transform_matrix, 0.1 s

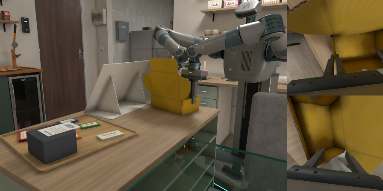R 665 -163 85, 57 -5 -82, 79 -22 57, 87. L 620 39 66, 0 0 -100, 8 -100 0, 9. Base. Camera 1508 823 345, -57 -79 -21, -81 59 0
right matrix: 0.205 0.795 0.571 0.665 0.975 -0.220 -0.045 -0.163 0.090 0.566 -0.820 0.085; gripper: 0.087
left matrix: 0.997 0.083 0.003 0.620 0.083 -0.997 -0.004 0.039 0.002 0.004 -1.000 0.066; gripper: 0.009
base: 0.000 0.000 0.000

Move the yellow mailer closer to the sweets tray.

right matrix: 0.552 0.704 0.446 0.661 0.785 -0.620 0.007 -0.178 0.282 0.346 -0.895 0.084; gripper: 0.088
left matrix: 0.997 0.083 0.001 0.620 0.083 -0.997 0.001 0.040 0.001 -0.001 -1.000 0.062; gripper: 0.000
